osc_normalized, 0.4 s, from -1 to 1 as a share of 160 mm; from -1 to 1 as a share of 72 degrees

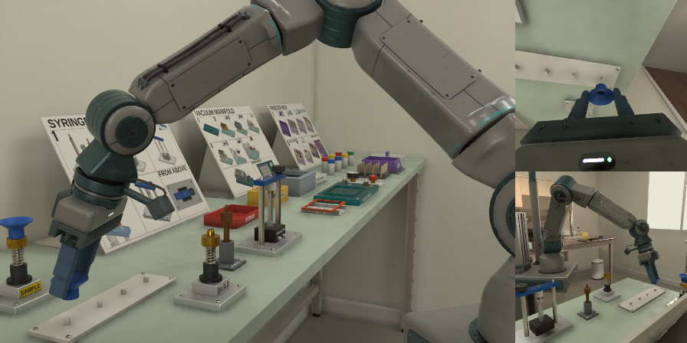R 596 -262 70, 31 -17 -94, 46 89 -1, 45. Camera 582 461 318, -32 -94 -15, -95 32 1

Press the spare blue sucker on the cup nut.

[-0.361, -0.088, 0.400, 0.000, 0.003, -0.083, 0.36]
